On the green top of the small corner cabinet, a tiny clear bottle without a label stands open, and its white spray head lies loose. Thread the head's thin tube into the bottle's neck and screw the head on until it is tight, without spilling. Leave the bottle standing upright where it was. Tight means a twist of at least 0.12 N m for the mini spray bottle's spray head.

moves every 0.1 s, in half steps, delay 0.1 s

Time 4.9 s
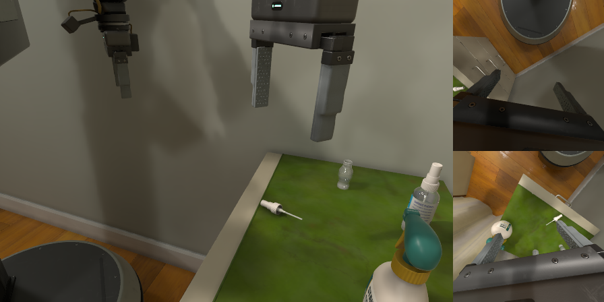C526 R520526331500600500458500591110e487424289 L442540418500600500458500591110e440420455

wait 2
R500498496
R500496489
R500496478500502500500
R499494470501504497500
R501494463
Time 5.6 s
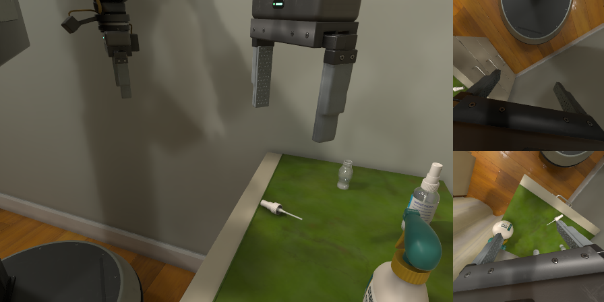C526 R520525329500600500459500591110e485424286 L442540418500600500458500591110e440420455

R498494456502504499500e477500462
R496494452504504499500e471500460
R492494445504504500500
R487496445504504500500
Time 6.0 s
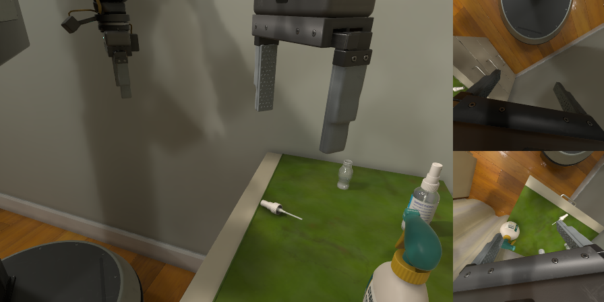C526 R520524320501600502461499592110e480424277 L442540418500600500458500591110e440420455

R484500442507504502500
R478506444510504503500e459522439
R473510448512506504500e457526439
R468514457515506505500e457532439
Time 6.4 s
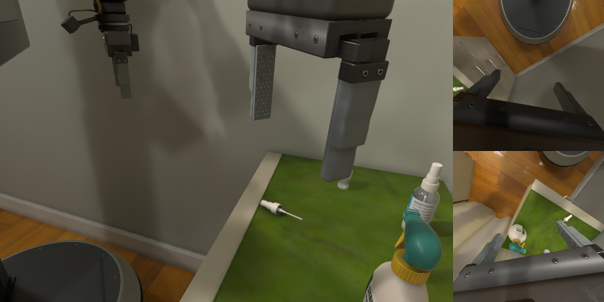C526 R516524309500600508464493593110e472429265 L442540418500600500458500591110e440420455

R466518468518504508500e459544439
R462522480523502510500e460552442
R461526494528502513500e464560445
R461526511533502513500
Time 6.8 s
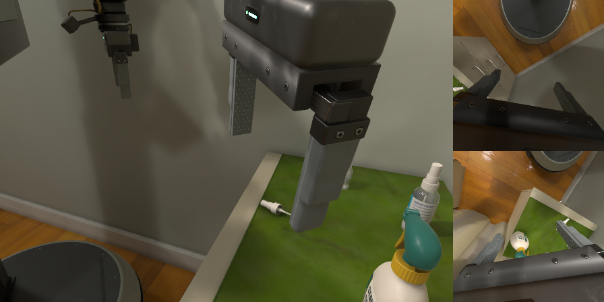C526 R509528303495598522467478592110e463438254 L442540418500600500458500591110e440420455

R461524526537500513500
R464522540540498514500e479584463
R471520552541494512500e487588471
R481516561542490507500e494590479
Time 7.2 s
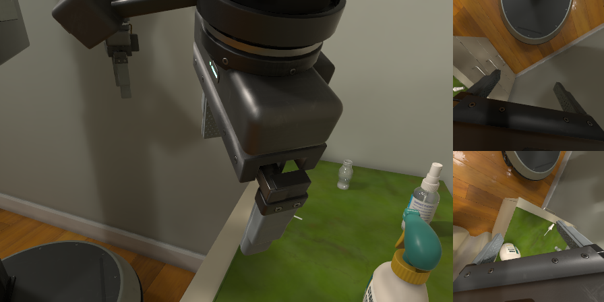C526 R502533309487588545470453583110e459454246 L442540418500600500458500591110e440420455

R490512568540488504500e504590488
R501508575538486498500e514590499
R512506581534486493500
R523504586529484487500
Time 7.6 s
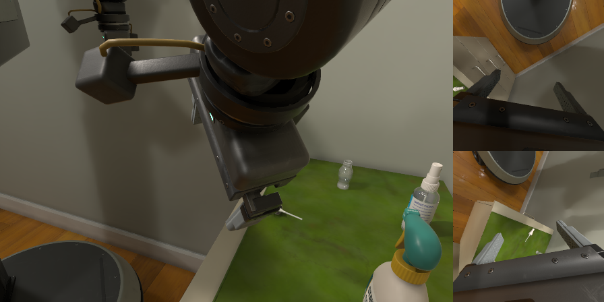C526 R501535322481573565464433565110e461471245 L442540418500600500458500591110e440420455

R530500587525482482500e542566526
R536492591524482478500e547556533
R539486594520480475500e553546542
R538484597515478473500e556538549
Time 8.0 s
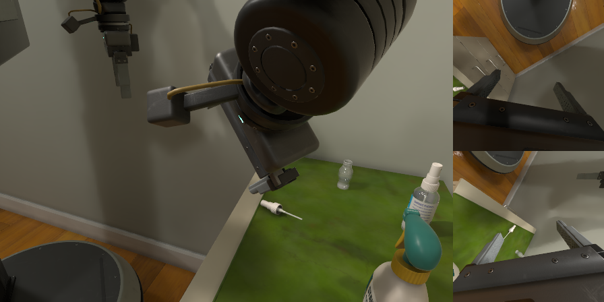C526 R507535339481564575449429548110e470483251 L442540418500600500458500591110e440420455

R537480599512476470500e563528557
R533482601509474469500e565516563
R523486603505470468500e571504571
R508490604500464468500e574490579
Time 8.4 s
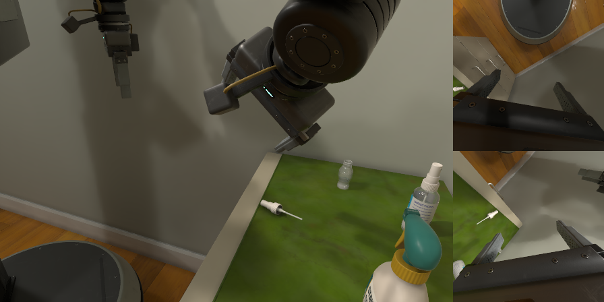C526 R514531358480562576429438532110e483487263 L442540418500600500458500591110e440420455

R491496604494458468500e575476589
R476504599490454469500e574466596
R465508591486448469500e571456605
R458512579481444467500e565446612
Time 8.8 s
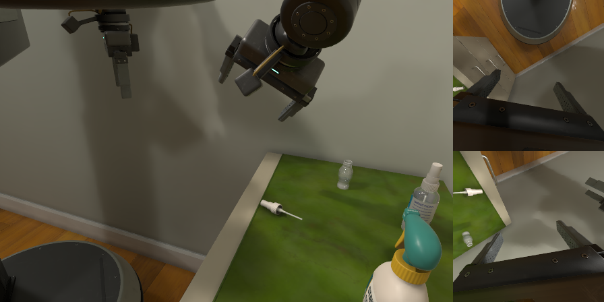C526 R512531378473569567411455510110e498481282 L442540418500600500458500591110e440420455

R460514563476444466500e557430613
R467514543472446466500e544414612
R479510523469448465500e530410611
R493502509467450464500e519400609
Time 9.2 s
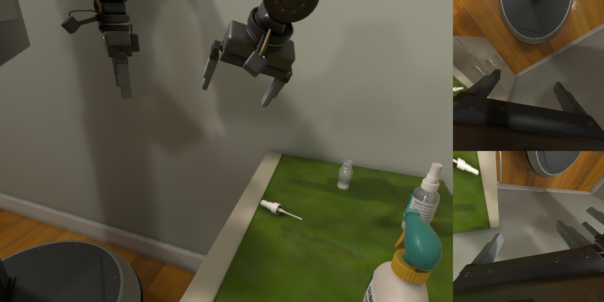C526 R505534389469585543405475481110e507466303 L442540418500600500458500591110e440420455

R507498495467454464500e506400598
R519490484464458463500e496400594
R528482474464462463500e486402585
R537474468465468464500e477402578
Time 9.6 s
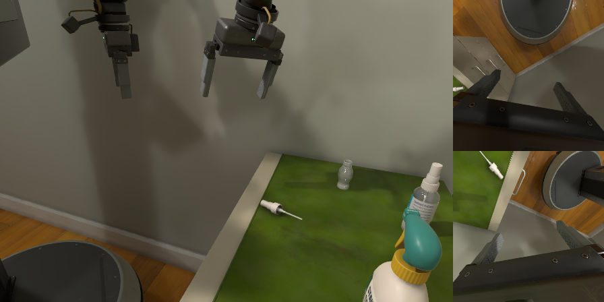C526 R507533388483597515411491456110e507447321 L442540418500600500458500591110e440420455

R544466464465472466500e469406570
R547460460466476468500e465414565
R549452460467478470500e460420558
R549448460469482471500e460428552
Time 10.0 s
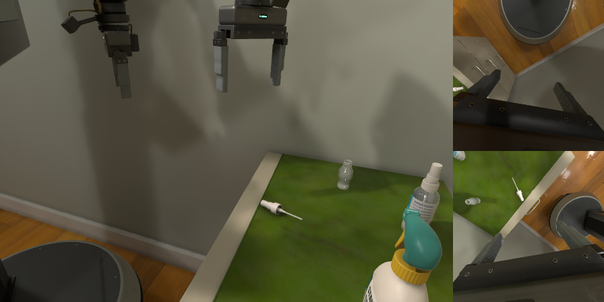C526 R515527381504599491419498441110e500430334 L442540418500600500458500591110e440420455

R546446463472486472500e460436546
R540446465475488475500e461444539
R534448467477490479500e464452533
R530452471480492482500e466460528
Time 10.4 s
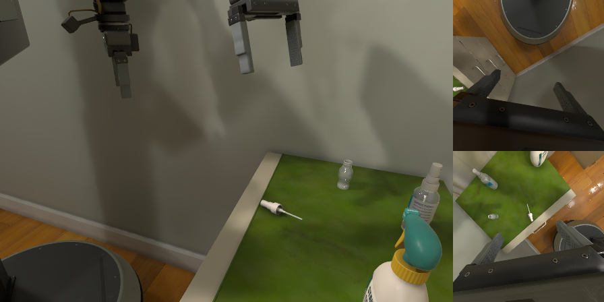C526 R524516374523594474425500434110e493419341 L442540418500600500458500591110e440420455

R525458477483494485500e473468524
R519466482487496488500e477476518
R512476487490498491500e484482513
R507486491e490490508
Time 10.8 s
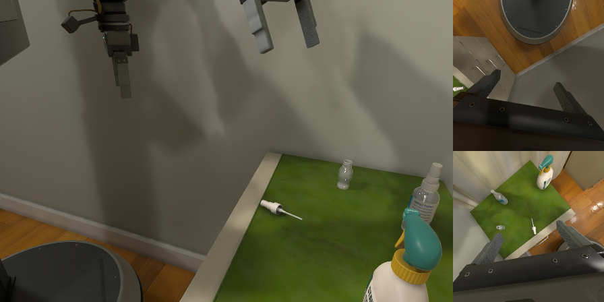C526 R528509369533588466428500431110e488414345 L442540418500600500458500591110e440420455

hold
R502498499
hold
hold
hold
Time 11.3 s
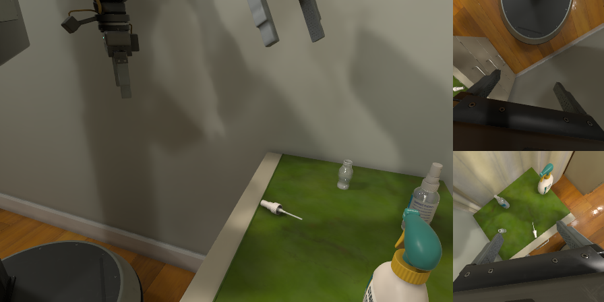C526 R529507368534587465428500431110e488413345 L442540418500600500458500591110e440420455

hold
R500506500e500508500 L500508500e500508500
R500516500e500518500 L500516500e500518500
R500528500e500528500 L500528500e500528500
R500538500e498536501 L500536500e498536501
R500546500e500546500 L500546500e500546500
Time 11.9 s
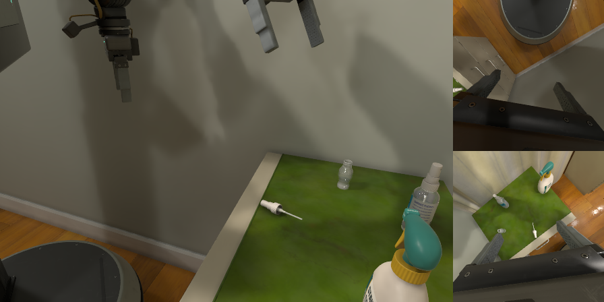C526 R529511368534587465428500431110e488418345 L442544418500600500458500591110e440425455

R500554500e503552501 L500554500e504554499
R500558500e505554502 L500558500e508558499
R500554500e503550503 L500554500e506554498
R500548500e501548502 L500548500e502548499
